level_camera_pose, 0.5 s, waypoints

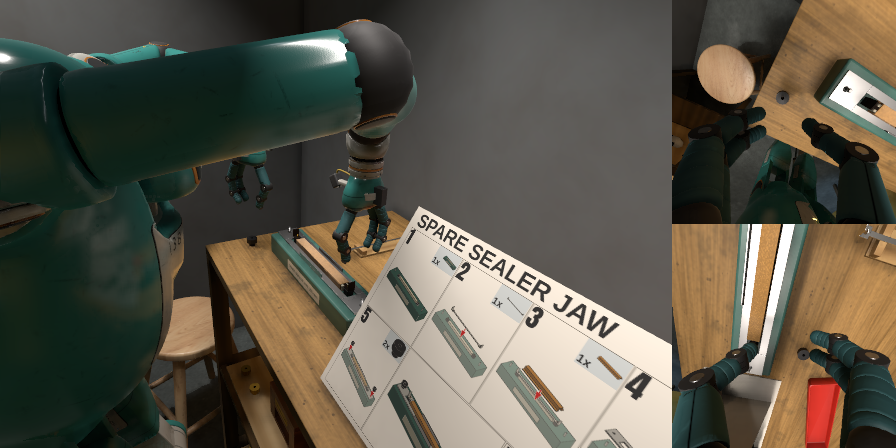R 63 369 688, 1 100 0, 69 0 72, 57, tips 0 -38 145, 12 36 146, -12 36 146. L -182 363 897, 0 100 0, 82 0 -57, 39, tips 0 29 146, 12 -28 146, -12 -27 147. Base. Camera 486, 2 42 91, 100 -5 0
R516592422501600500569500572057t500500500i500500500m500500500 L455591474500600500582500443039t500500500i500500500m500500500 B500500500

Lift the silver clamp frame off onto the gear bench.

R497596433500600500587500549057t500499500 L455591474500600500582500443040t500500499m500499500
